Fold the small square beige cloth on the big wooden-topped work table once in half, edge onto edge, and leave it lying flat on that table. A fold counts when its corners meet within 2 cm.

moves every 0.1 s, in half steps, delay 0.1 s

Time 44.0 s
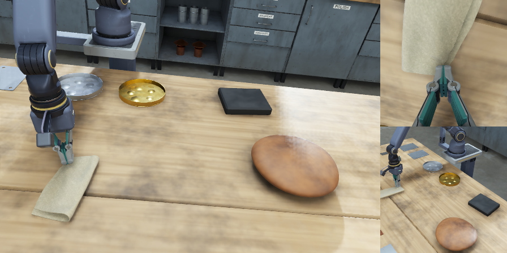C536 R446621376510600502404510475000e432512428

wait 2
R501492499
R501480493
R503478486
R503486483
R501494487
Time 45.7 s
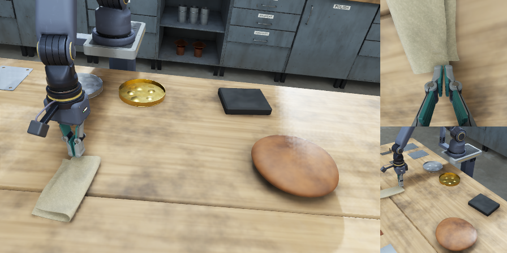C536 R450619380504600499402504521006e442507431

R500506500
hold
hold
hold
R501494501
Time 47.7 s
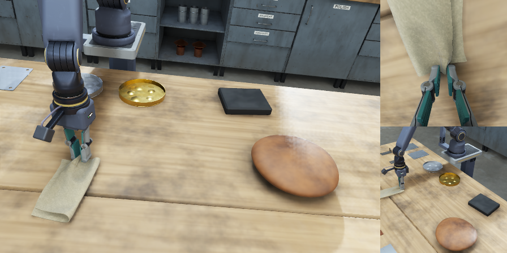C536 R452621379504600499403504522007e444508429

R499506501
hold
hold
hold
hold
R501490501
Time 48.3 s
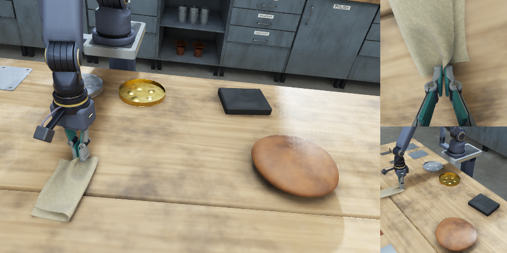C536 R452621379503600499403503522003e444508429

R504472501
R511458497501500501500
R520454494
R527454493500500503500
R533456493500500503500
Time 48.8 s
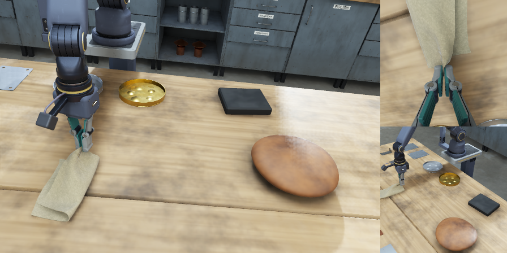C536 R456612379502600500402502522003e446505433

R538462493501500501500
R540466492
R535476493
R527484493500500500500
R514492497
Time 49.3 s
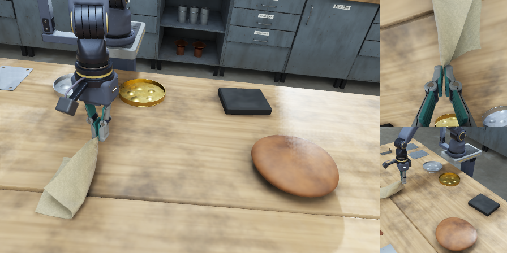C536 R466602377501600500402501522003e451502436

R504498499
hold
hold
hold
hold
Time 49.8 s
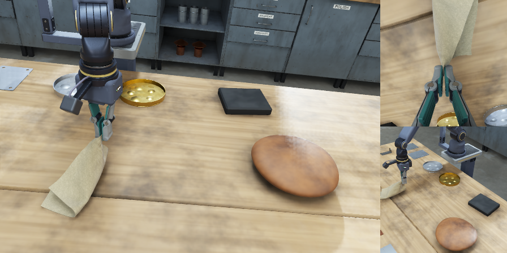C536 R467602377501600500403500522003e452502436

hold
hold
hold
hold
R499486499
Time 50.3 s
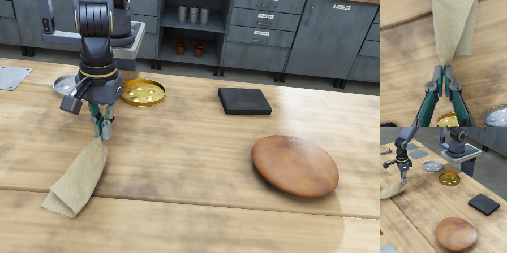C536 R467602377501600500403500522003e452502436

R496468496
R492450494
R489438494
R484434490
R480434489
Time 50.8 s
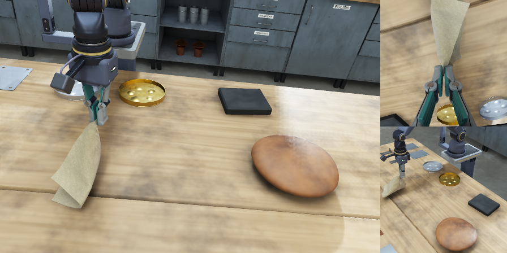C536 R465590375501600500403501522003e451499439

R479436487499500501500
R479442487
R482458490
R487474493
R493488496
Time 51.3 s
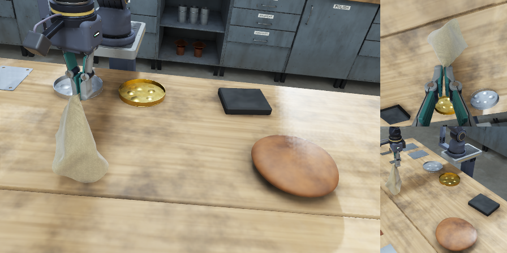C536 R459574372500600500402500522003e449496443

R499496499
hold
hold
hold
hold
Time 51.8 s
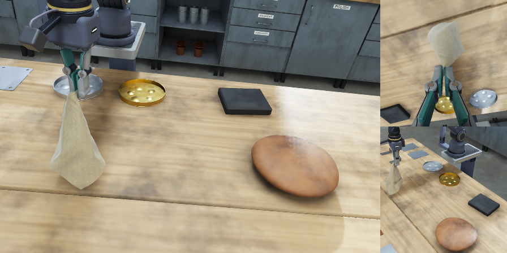C536 R459574372500600500403500522003e449496443

hold
hold
hold
hold
hold
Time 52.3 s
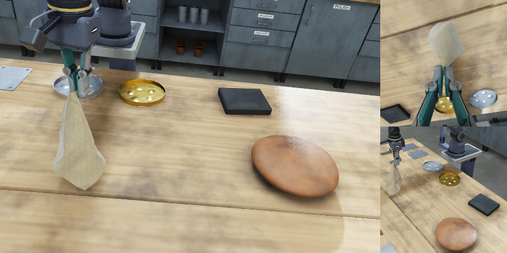C536 R459574372500600500402500522003e449496443

hold
hold
hold
hold
hold
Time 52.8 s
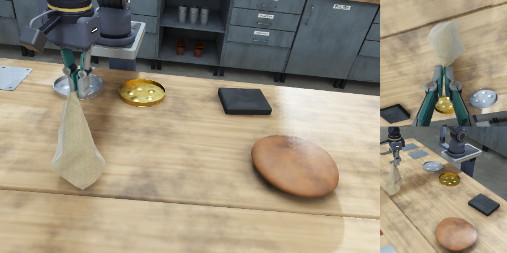C536 R459574372500600500402500522003e449496443

hold
hold
hold
hold
hold
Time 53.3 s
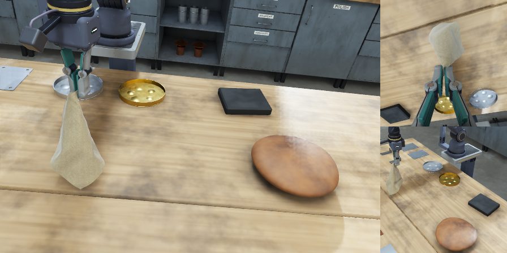C536 R459574372500600500403500522003e449496443

hold
hold
hold
hold
hold
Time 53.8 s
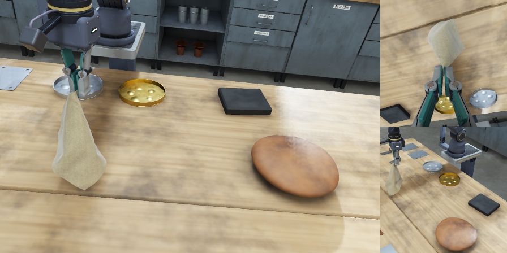C536 R459574372500600500402500522003e449496443

hold
hold
hold
hold
hold
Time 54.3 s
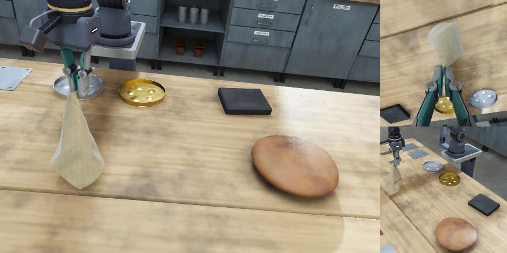C536 R459574372500600500402500522003e449496443

hold
hold
hold
hold
hold
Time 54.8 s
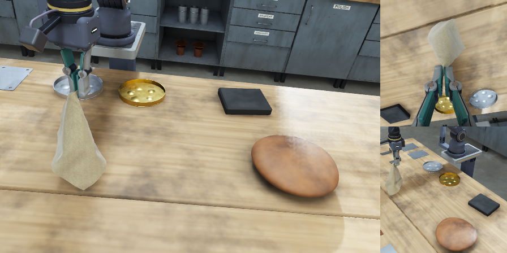C536 R459574372500600500402500522003e449496443

hold
hold
hold
hold
hold
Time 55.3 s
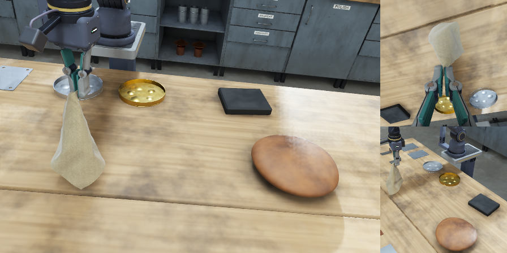C536 R459574372500600500402500522003e449496443

hold
hold
hold
hold
hold
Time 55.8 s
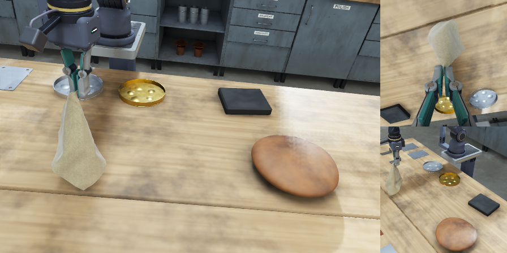C536 R459574372500600500402500522003e449496443

hold
hold
hold
hold
hold
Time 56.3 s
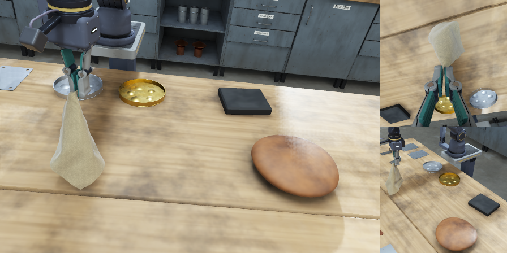C536 R459574372500600500403500522003e449496443

hold
hold
hold
hold
hold
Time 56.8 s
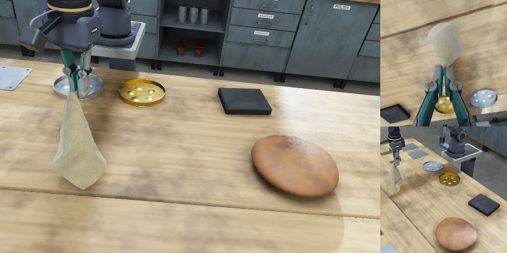C536 R459574372500600500402500522003e449496443

hold
hold
hold
hold
hold
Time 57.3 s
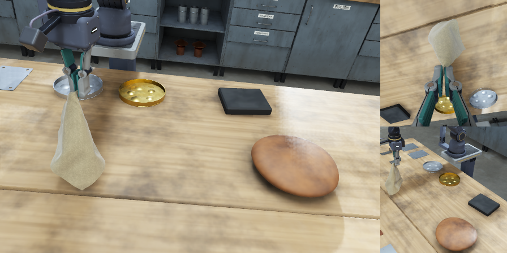C536 R459574372500600500402500522003e449496443

hold
hold
hold
hold
hold
hold
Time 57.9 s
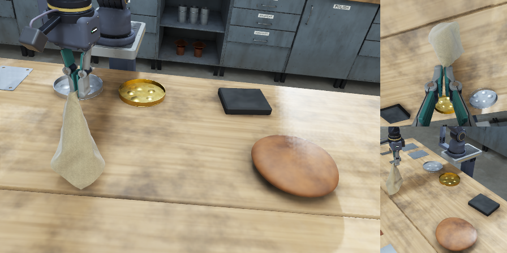C536 R459574372500600500402500522003e449496443

hold
hold
hold
hold
hold
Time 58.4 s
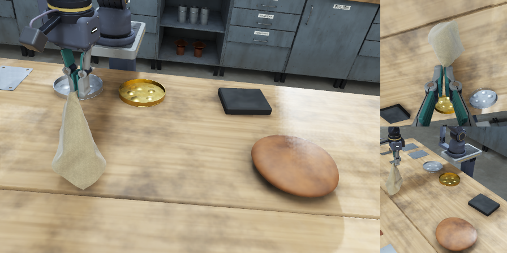C536 R459574372500600500402500522003e449496443

hold
hold
R548508489500488508500
R596518481500474514500
R616528486499468518500
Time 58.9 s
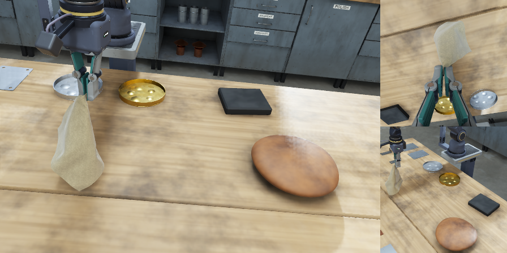C536 R469576370494600500401494513003e454499439

R616536498497468517500
R612546510497468517500
R607556520499468516500
R600564530499468516500
R590572537497466517500
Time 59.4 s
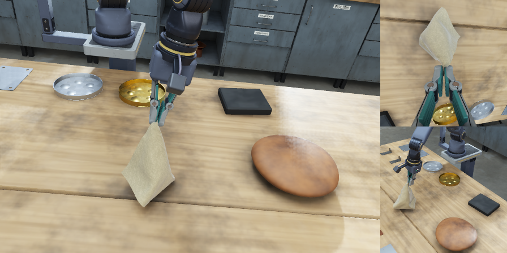C536 R497588372480598495403479486003e470505435

R582578543497466517500
R575580547499470516500
R563576547500480511500
R554568543500488506500
R542550534
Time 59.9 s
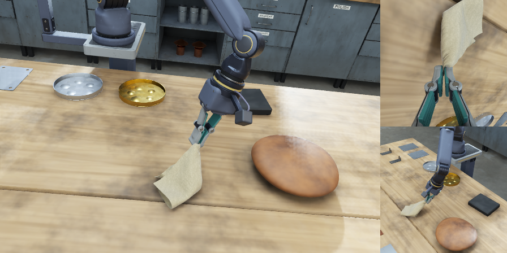C536 R519611386468594486414465462003e491517436

R528532526
R514516514
hold
hold
hold
hold
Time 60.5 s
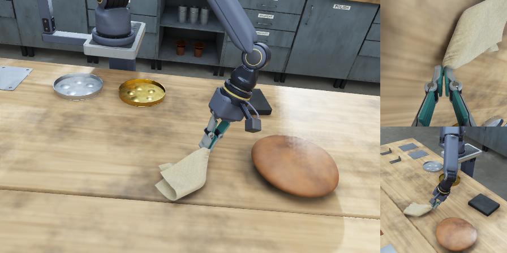C536 R523615389469594486414466461003e494519437

hold
R500500500500500500531
hold
hold
hold
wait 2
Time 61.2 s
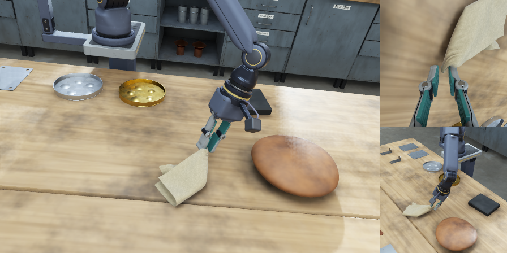C536 R523615389469594486414466461021e493519437

hold
hold
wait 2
R503490500499512496500
R506478503499526490500e484490496
R506468503500540483500
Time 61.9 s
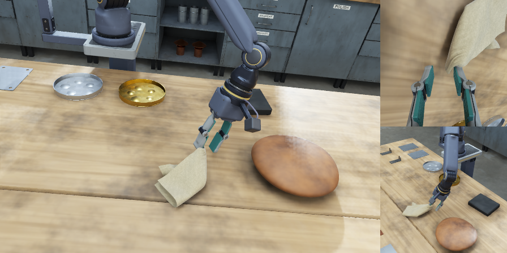C536 R523614389469594487413467465034e493519437

R504460504500550477500
R500454503500556477500
R493452501500558477500
R484454499500558475500
R477458497499554476500
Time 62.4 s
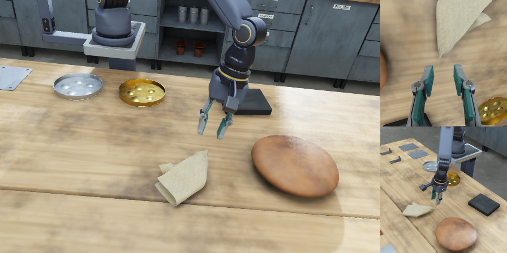C536 R523602390488599498402488515034e482509438

R468464493500542483500
R462470490500528489500
R463482489500514494500
R472494491
R486498494
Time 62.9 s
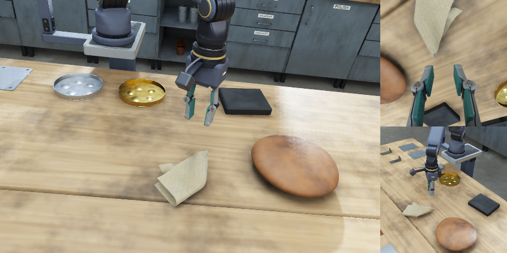C536 R515594388500600500410500543034e474502441

hold
hold
hold
R494506500492504489496
R489514500482510476500
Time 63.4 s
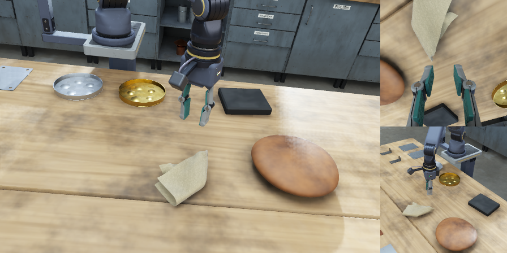C536 R513594387501600499410501543034e473502441

R486518500475516466500
R484522501469520457500
R483526500465522453500
R484528496465524453500
R487530493463524455500
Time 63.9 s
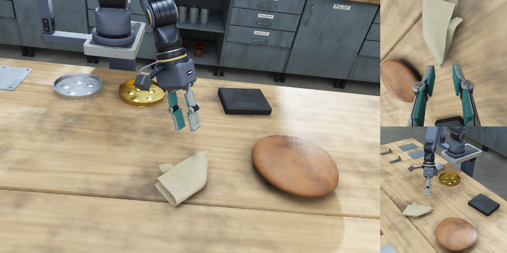C536 R509600387534589469427545551030e461495446

R490530493463522455500e406552433
R497528492466520457500
R504528487473516465500
R506526486485508479500
R507522487
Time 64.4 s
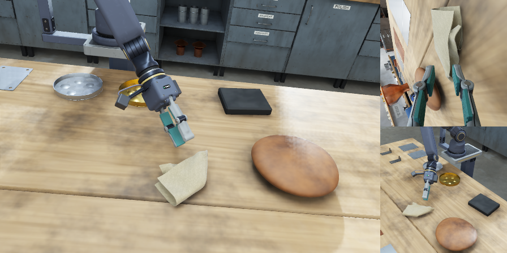C536 R507609385554559440460581544030e441509429

R506512492
hold
hold
R504508493500502500500
R509514486
R511516483
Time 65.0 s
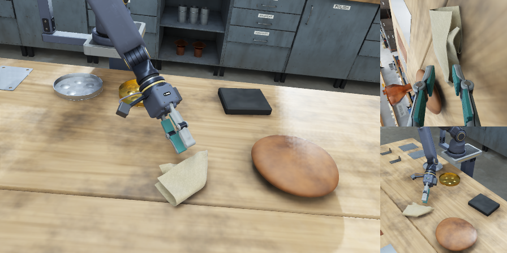C536 R509612383554558439462582543030e440515425

R511516483
R511516486
R510512487
R504506493
hold
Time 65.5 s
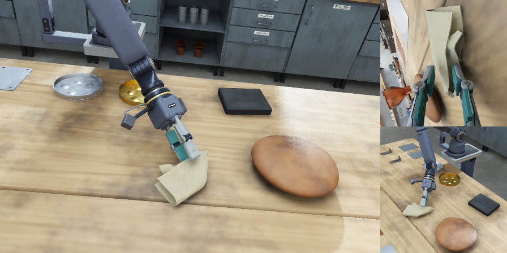C536 R512616379554558439462582543030e443519421

R500500500
hold
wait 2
R503502497500500500470
R506504494
R504502496
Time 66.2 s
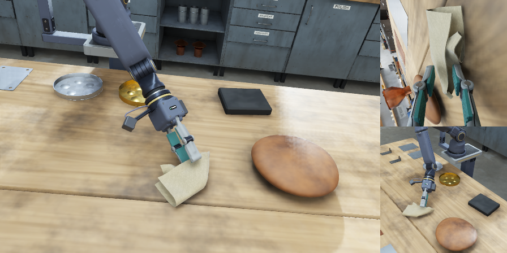C536 R513616378554558439462582543030e443520421

hold
hold
hold
hold
hold
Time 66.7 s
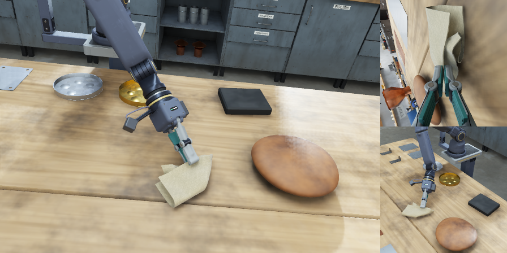C536 R513616378554558439462582543002e444520421

hold
R500484497506494509500
R500464494511488517500
R499446493517482526500
R496434493521476535500
